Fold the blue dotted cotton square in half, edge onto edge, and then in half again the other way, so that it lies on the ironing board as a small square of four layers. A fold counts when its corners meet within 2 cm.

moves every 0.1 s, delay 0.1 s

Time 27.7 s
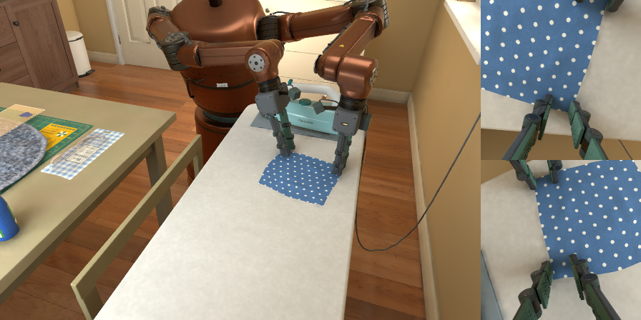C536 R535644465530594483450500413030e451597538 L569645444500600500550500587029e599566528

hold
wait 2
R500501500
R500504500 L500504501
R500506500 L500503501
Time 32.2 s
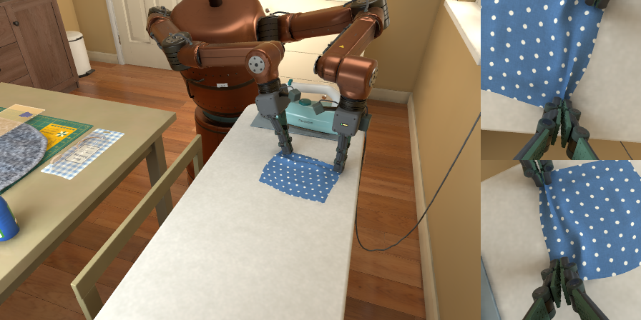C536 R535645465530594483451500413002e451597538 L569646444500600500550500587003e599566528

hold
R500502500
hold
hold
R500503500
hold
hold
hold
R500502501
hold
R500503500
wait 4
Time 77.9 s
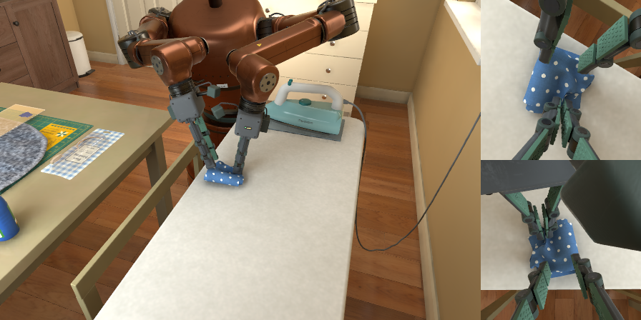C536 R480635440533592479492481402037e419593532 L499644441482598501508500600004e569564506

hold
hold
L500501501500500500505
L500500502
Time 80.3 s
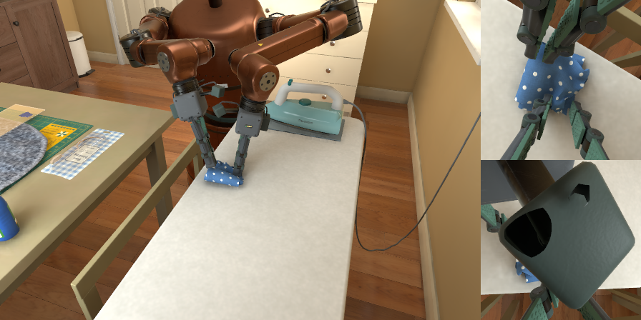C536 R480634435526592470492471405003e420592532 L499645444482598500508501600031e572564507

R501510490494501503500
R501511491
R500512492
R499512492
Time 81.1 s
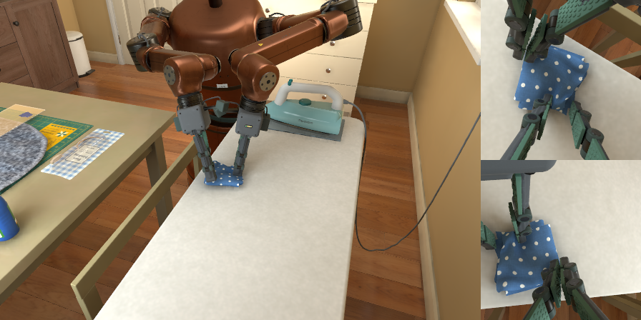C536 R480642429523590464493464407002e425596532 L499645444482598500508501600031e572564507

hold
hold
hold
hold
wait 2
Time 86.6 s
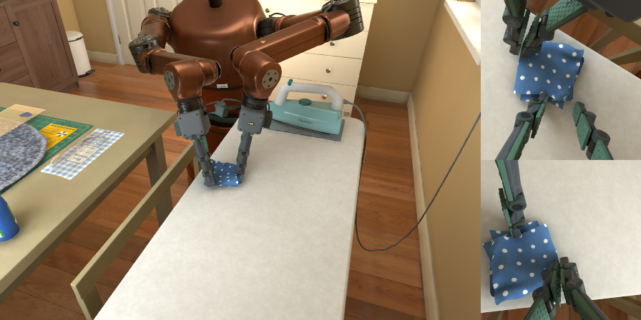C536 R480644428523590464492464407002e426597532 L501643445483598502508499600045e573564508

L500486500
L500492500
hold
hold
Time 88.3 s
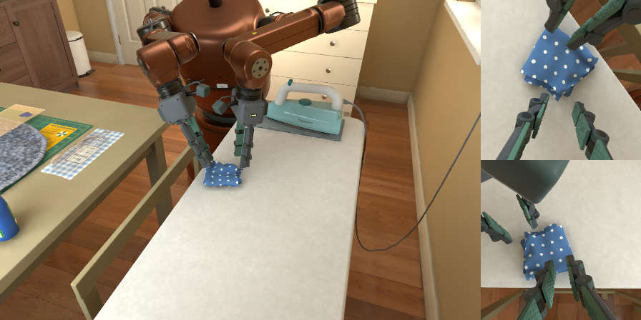C536 R477632437540590485491487401025e429587533 L501639448493600502466496594042e569558508

R498501520 L500502504500481495500
R498504518 L500502503500481495500
R499504513 L499502503500483495500
R500504510 L499502502500485496500
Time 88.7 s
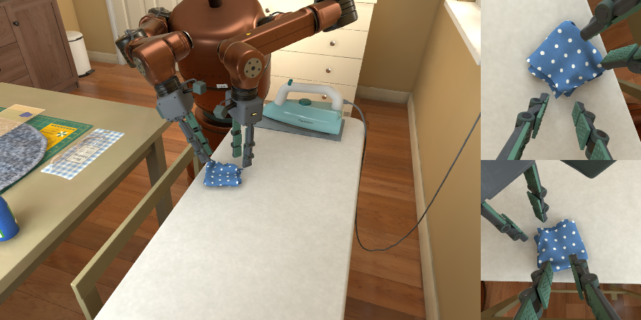C536 R476632442541590487492489401029e416593532 L501640448498600501447498585042e567558508

L499502501500489497500
hold
R500500501
hold
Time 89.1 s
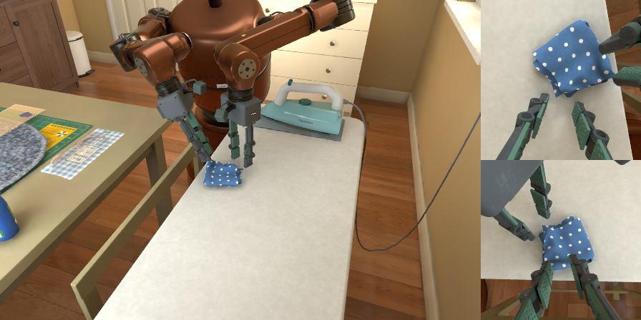C536 R476634444541590487492490401029e412595532 L501641449502600501436500576042e565557507

hold
L499502501500500501480
L498504501500501501471
L498506501
L499507500
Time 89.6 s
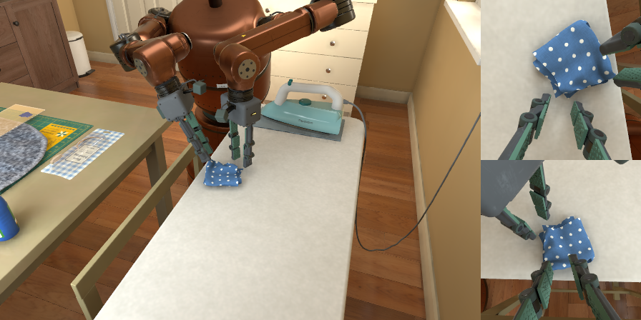C536 R476634445542590487492490401029e412595532 L501641449501600501435500576033e565558507

L499507501
L500506501
L500505501
L500504501
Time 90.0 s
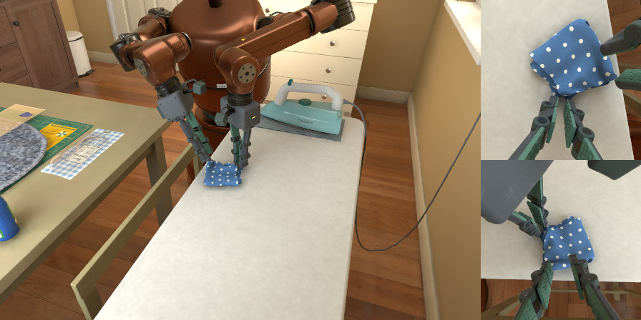C536 R476634444542590487492490401029e412595532 L500644449501600501436500577013e565558507

L500503501
hold
hold
hold
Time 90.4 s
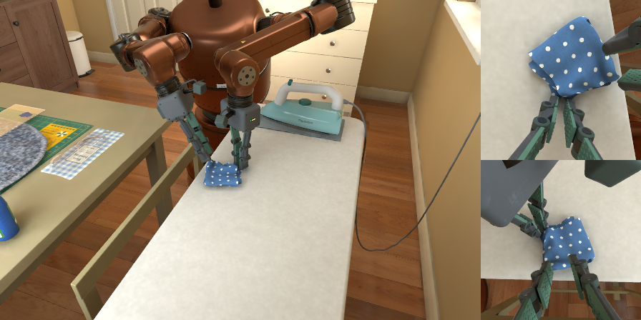C536 R476634444542590487492490401029e412595532 L501645449501600501436500577013e565559506

hold
L500500500
L500502500
L500503500
hold
L500502501
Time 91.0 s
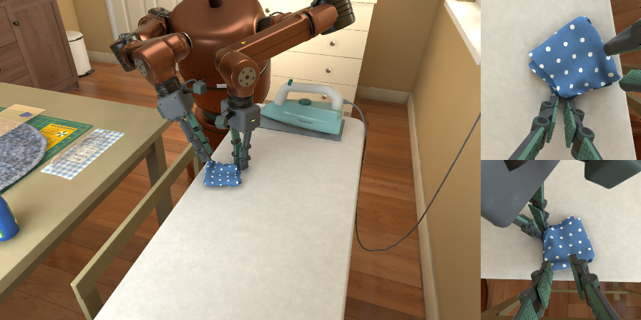C536 R476633445542590487492490401029e412595532 L501645449501600501436500577013e565559506

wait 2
L499502501500500500495
L498502502
L498502503500500500494
L498502503
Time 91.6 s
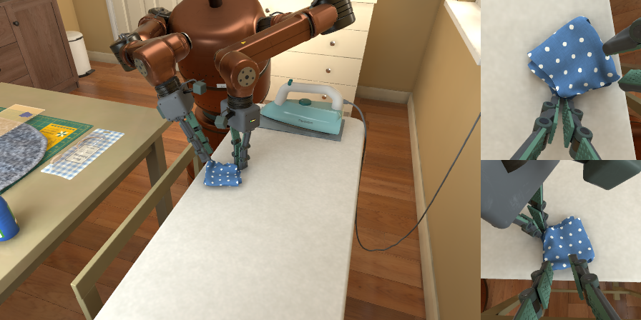C536 R476634445542590487492490401029e412595532 L500646449501600501436500577005e565559506

L498501503500500500495
hold
hold
L500501501
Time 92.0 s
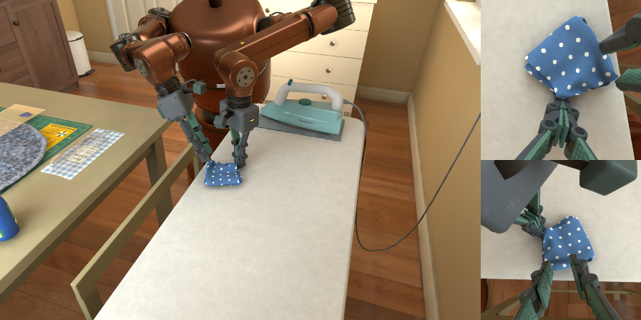C536 R476634445542590487492490401029e412595532 L500646450501600501436500577000e565559506

hold
hold
R503502499502500502494
R505505498505500503490
R508508497507500504500
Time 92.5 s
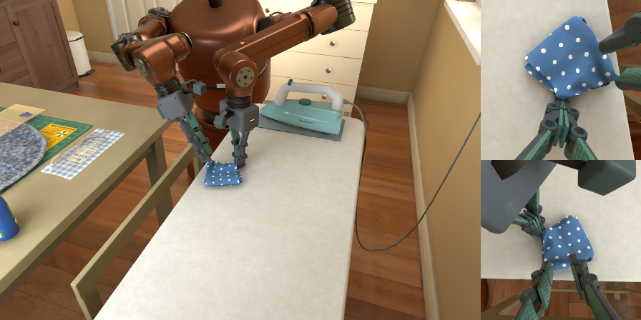C536 R476634444541591488492491401026e413595532 L500646450501600501436500577000e565559506

R507511498507500504500
R505513500
R503514501
R501513500
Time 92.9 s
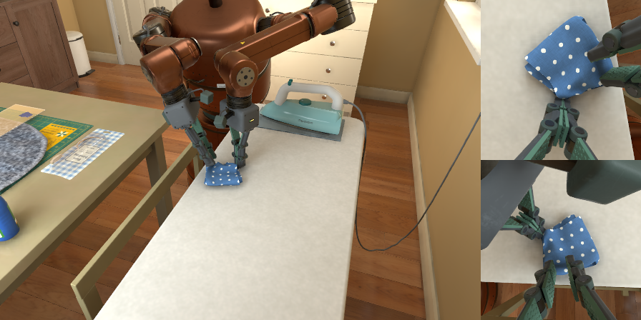C536 R479638444538592495492498400019e431589533 L500646450501600501436500577000e565559506

R500513500500501501500
R501511500 L500501501
R501510500
hold
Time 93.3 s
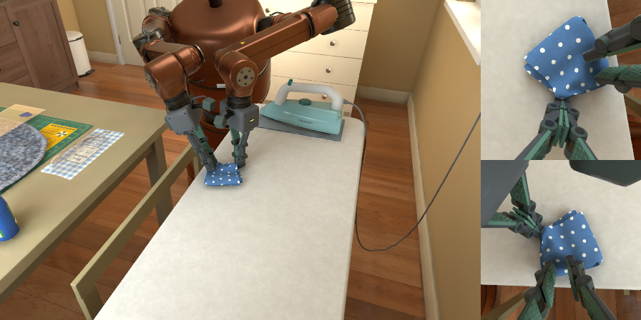C536 R479642444537593495492498400019e431592533 L500646450501600501436500577000e565559506

hold
hold
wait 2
R500501501
R500502501
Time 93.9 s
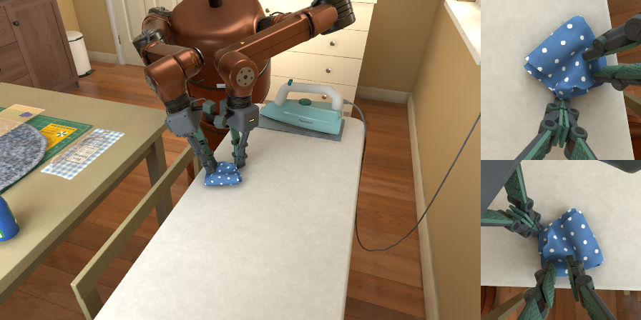C536 R479643444537593495492498400019e431592533 L500646450501600501436500577000e565559506

R500503500
R500503500
R500503500
hold
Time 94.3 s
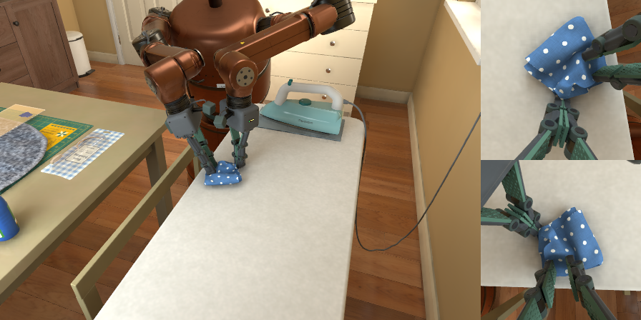C536 R479644444537593495492498400019e430593533 L500646450501600501436500577000e565559506

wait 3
L500500500
L500498500
L500497500500500500510
L500496501
L500494500
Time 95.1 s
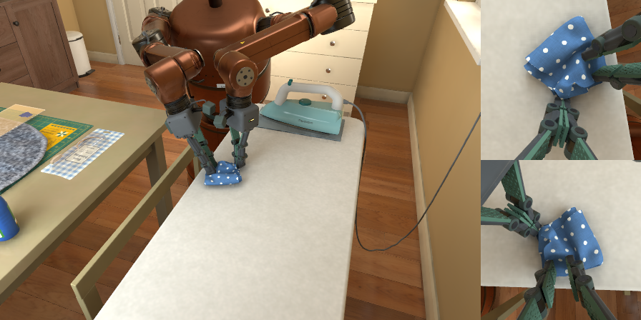C536 R479644444537593495492498400019e430593533 L500646450501600501436500577000e565559506

L501490499500501500500
L501486498500503501511
L501485498500508503500
L501487498500513505517
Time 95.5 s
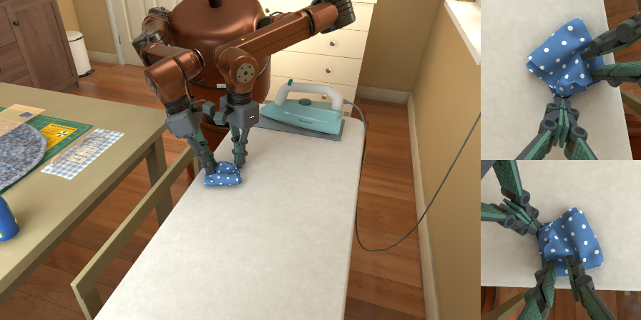C536 R479644444537593495492498400019e430593533 L500643450501600501437500578000e566559507

L500489497500517507500
L500490497500519508510
L499490496499520509500
L498491497499520509509e511502505
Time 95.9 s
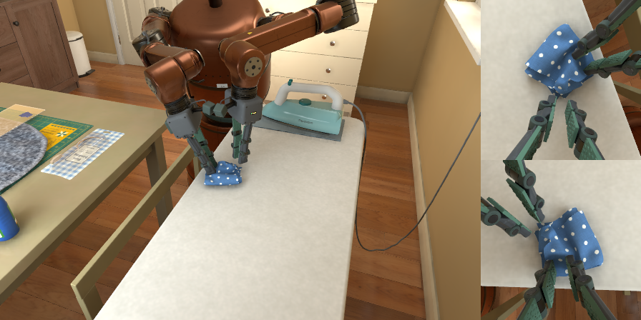C536 R479644444537593495492498400019e430593533 L500639449494600501451496587021e569559508

L497493497498520509500
L497494497497520509509
L496496497497520509500
L496496497496519509507
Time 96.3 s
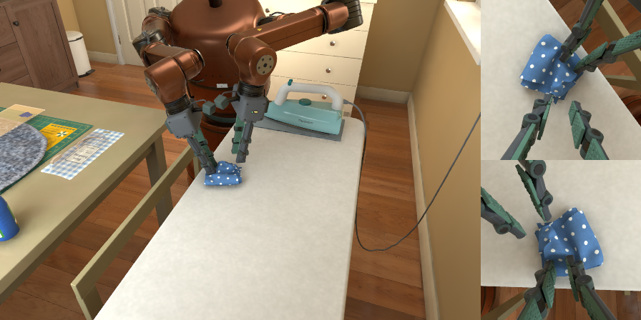C536 R479644444537593495492498400019e430593533 L499636448484599502474494596033e573561509

L495498497496518508500
L495498498496517508500
L495500498496515507500
L496500499496513506500
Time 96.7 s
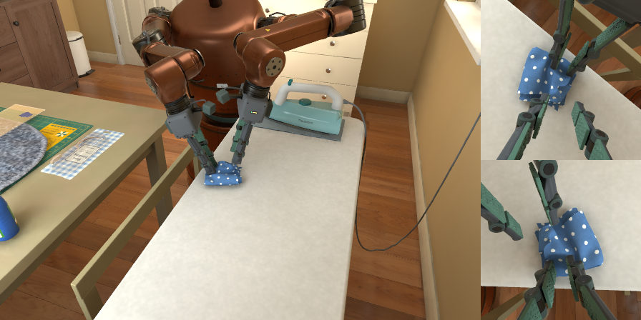C536 R479644444537593495492498400019e430593533 L498635447475597502496496600040e576563510

hold
L498500500499504502500
L499500500
hold
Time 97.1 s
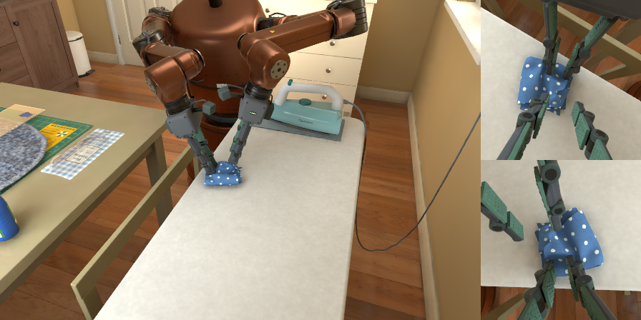C536 R479644444537593495492498400019e430593533 L497635446470595502508500600040e577565510

hold
L495499499500500500492
L491498497500500500479
L486498496e487496494
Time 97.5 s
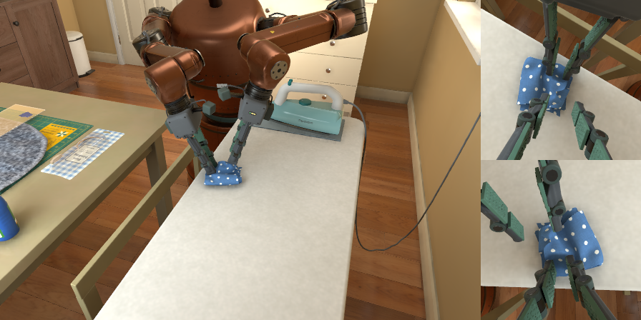C536 R479644444537593495492498400019e430593533 L496635446469595503508500600039e577565510

L484499496500500500475
L484503496
L488508496
L495513497
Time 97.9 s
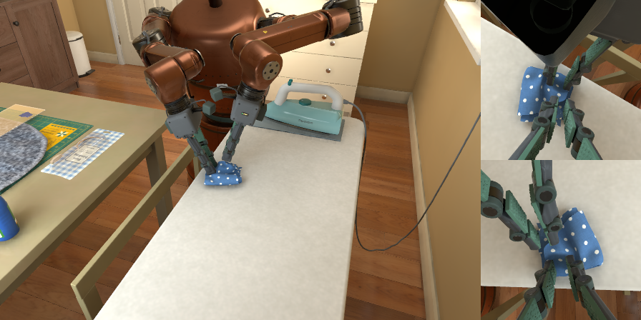C536 R479644444537593495492498400019e430593533 L491635445469595503508499600008e573564508

L501515498
L506514499
L509512499
L511509500
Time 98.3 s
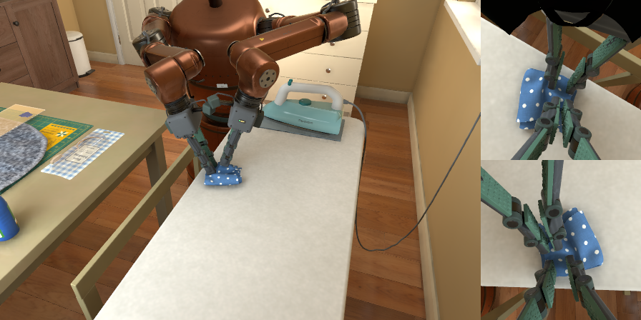C536 R479644444537593495492498400019e430593533 L491640444469595503508499600006e572566507

L511507500
L511504500
L511502499
L511501499
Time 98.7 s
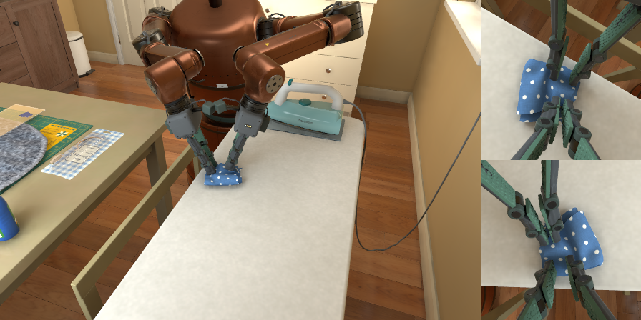C536 R479644444537593495492498400019e430593533 L494643444469595503508500600006e574567507

L510501500
L506501500
hold
hold
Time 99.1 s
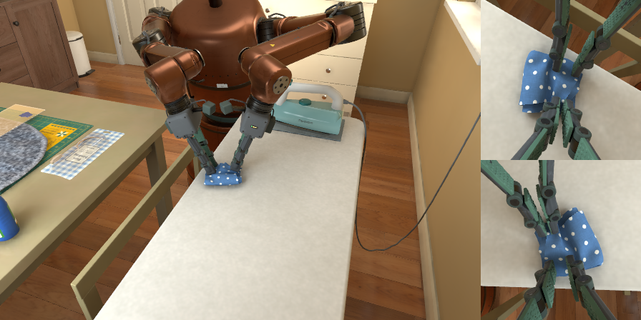C536 R479644444537593495492498400019e430593533 L498643444469595503508500600006e576568508

hold
L500501500
L500502500
L500504500
L500504501
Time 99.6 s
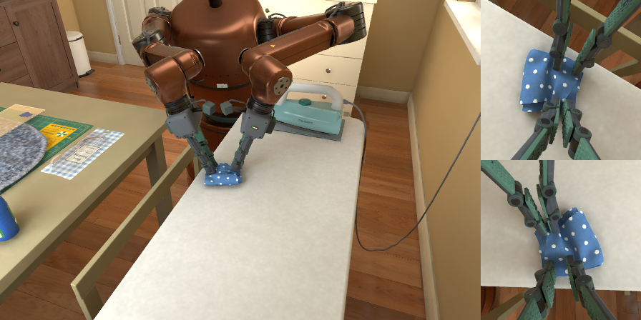C536 R479644444537593495492498400019e430593533 L498644443469595503508500600006e576568508

L500504501
hold
L500501500
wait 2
L500498500
L500496501499501500500
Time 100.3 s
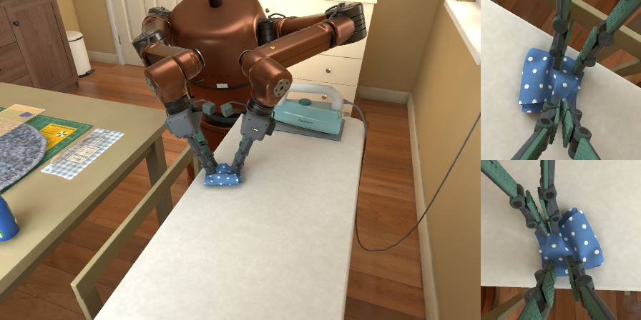C536 R479644444537593495492498400019e430593533 L498645443469595503508500600006e577568508

L500495503
L500497505
L500498507
L500500508
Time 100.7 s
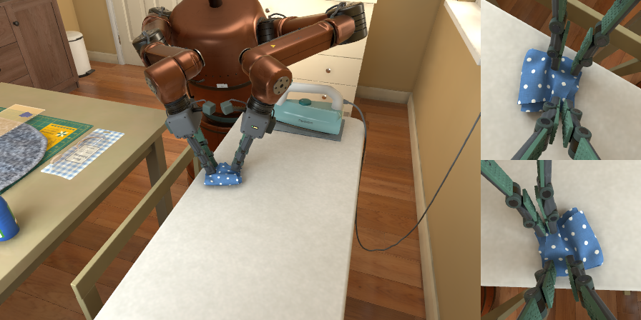C536 R479644444537593495492498400019e430593533 L498644444469595502509501600006e577568509

L500500509
L500501508
L500502506
L500503503
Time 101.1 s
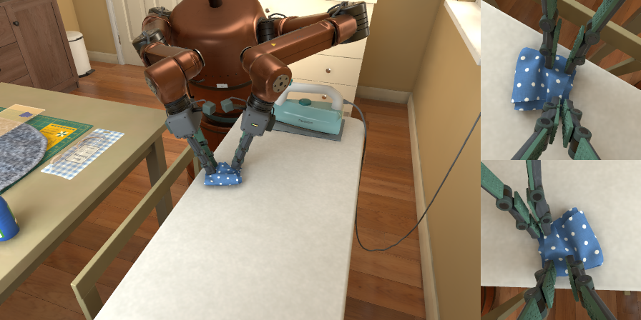C536 R479644444537593495492498400019e430593533 L498644447469595502509501600006e579568510

hold
hold
hold
hold
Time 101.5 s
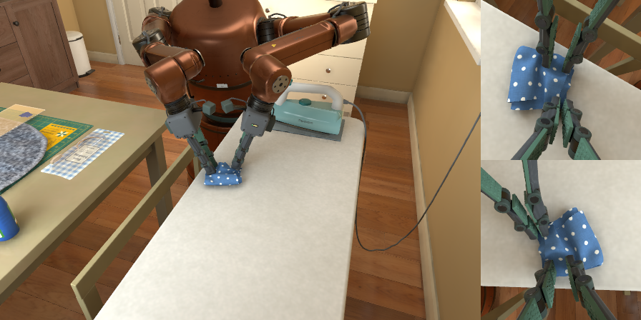C536 R479644444537593495492498400019e430593533 L498645448469595502509501600006e580568510

L500493500
L500487499
L498480498
L495478496501499500506
L489479493
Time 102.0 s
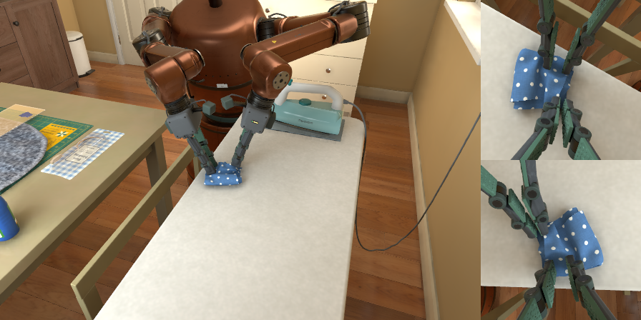C536 R479644444537593495492498400019e430593533 L498641447469595502509501600006e579567510

L484482490501500500513
L479489488500500500500e478494490
L479496488500500500504
L481505490
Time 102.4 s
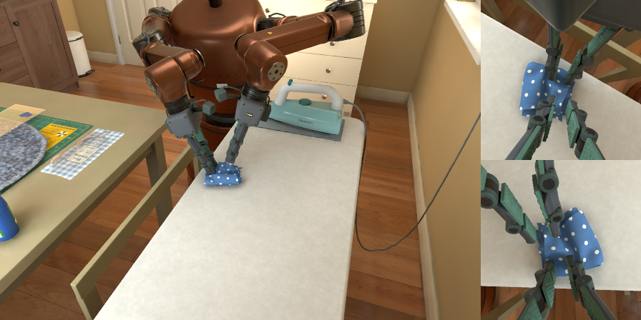C536 R479644444537593495492498400019e430593533 L494635444469595503508500600020e575566508

L487511493
L496515496500500499500
L503515498499500498500
L509513499499500496500
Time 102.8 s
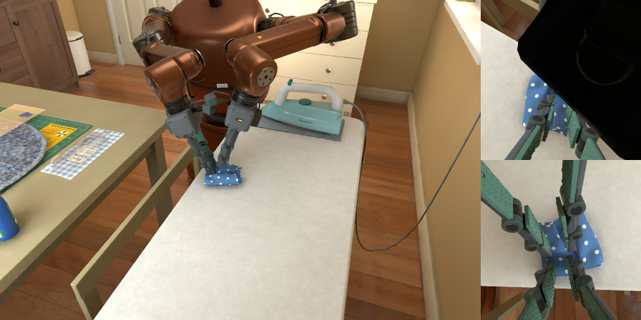C536 R479644444537593495492498400019e430593533 L489638442469595503508499600021e569566505

L511512499499500495500
L512510499500500495500
L512508499500500494500
L511506500500500494500
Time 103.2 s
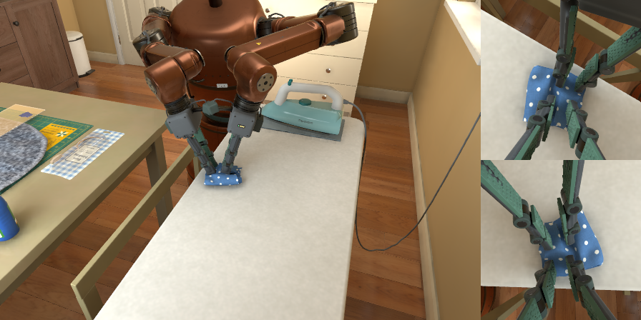C536 R479644444537593495492498400019e430593533 L492642441474597502508500600021e569567505

L510504500499500494500
L507503500
hold
hold
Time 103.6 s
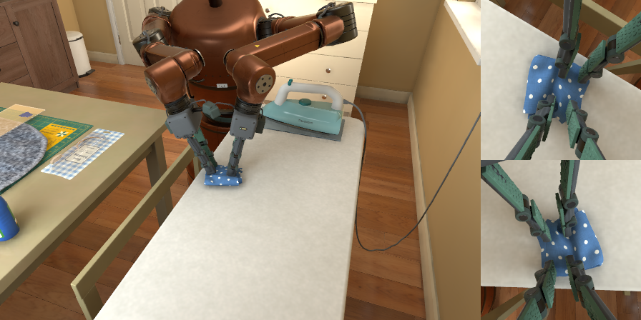C536 R479644444537593495492498400019e430593533 L495644441480598502508500600021e569567505

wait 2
L501501500
L501503500
L501504500
L501505500
